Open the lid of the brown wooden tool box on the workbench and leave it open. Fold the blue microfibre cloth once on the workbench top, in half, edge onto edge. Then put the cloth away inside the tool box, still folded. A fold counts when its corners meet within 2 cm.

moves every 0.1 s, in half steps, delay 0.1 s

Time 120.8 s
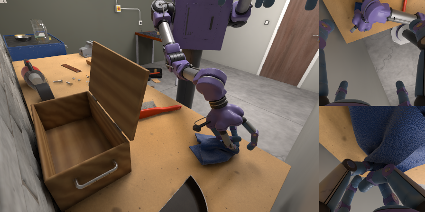C533 R580609355546585475548500588004t500491677i477500638m497514680r450500679 L574493381500600500408500538195t500610679i610500679m500390679r390500679

Rt500488501m501507500
Rt500487502m500507500
Rm500507500
Rm500507500
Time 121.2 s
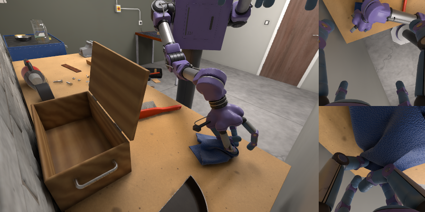C533 R580609355546585475548500588027t500475678i477500638m500523680r450500679 L574493381500600500408500538195t500610679i610500679m500390679r390500679

Rm500506499
Rm500503499
hold
hold
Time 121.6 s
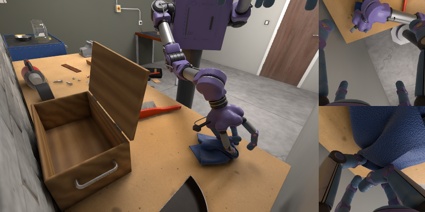C533 R580609355546585475548500588039t500471679i477500638m500530679r450500679 L574493381500600500408500538195t500610679i610500679m500390679r390500679

R500486500
R500470500
R503450499
R500438500
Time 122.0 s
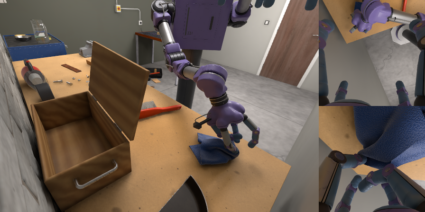C533 R579605355546585474548500587039t500471679i477500638m500530679r450500679 L574493381500600500408499538195t500610679i610500679m500390679r390500679

R492432507
R480434515502502501500
R459450529505506504500
R441468545505508507500
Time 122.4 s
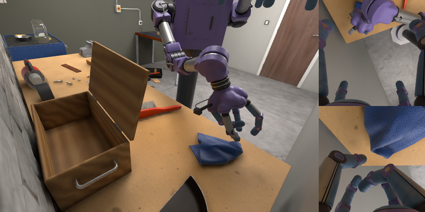C533 R576591357545585474550500587039t500471679i477500638m500530679r450500679 L574493381499600500408499538195t500610679i610500679m500390679r390500679

R429484555507510508500
R425490555507510508500
R428494552507510508500
R438496546507508508500
